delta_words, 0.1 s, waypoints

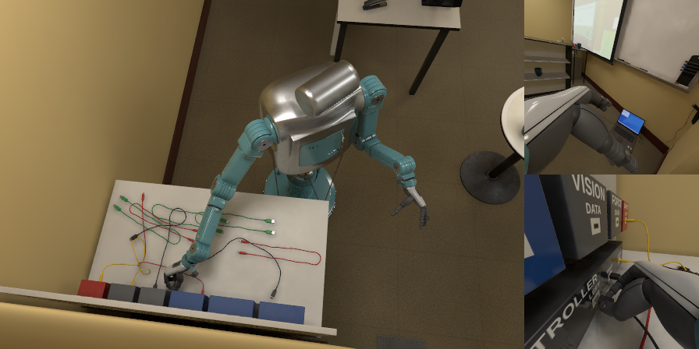R -456 1738 199, -13 73 -67, -99 -6 12, 3, tips 17 34 124, 16 59 125, 7 46 63. L 521 1589 443, -37 58 -73, -89 0 45, 96, tips 15 12 123, 21 -106 124, 4 -106 125. Base. Camera 1781, -4 92 38, 100 4 0

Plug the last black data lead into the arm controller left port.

R near 1 tipaway 0 close 3t503526489i505475488m500499500 L near 1 B500500500
